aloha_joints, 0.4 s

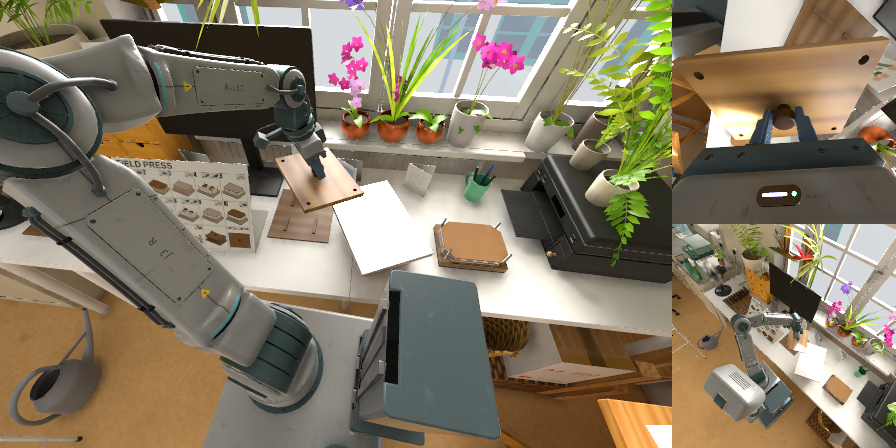R joints 13 31 -89 115 25 56 32, 71 -423 327, -21 -14 -97, 60 -80 -2, 31. Torso joints 505. Base. Head -80 53. Camera -63 76 774, 10 -60 -80, -99 -17 0
[0.220, 0.544, -1.556, 2.014, 0.435, 0.974, 0.555, 0.28, 0.505, 0.000, 0.000, 0.000, -1.400, 0.919]

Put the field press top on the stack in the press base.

[0.670, 0.413, -1.297, 2.042, 0.424, 0.783, 0.138, 0.00, 0.505, 0.000, 0.000, 0.000, -1.400, 0.919]
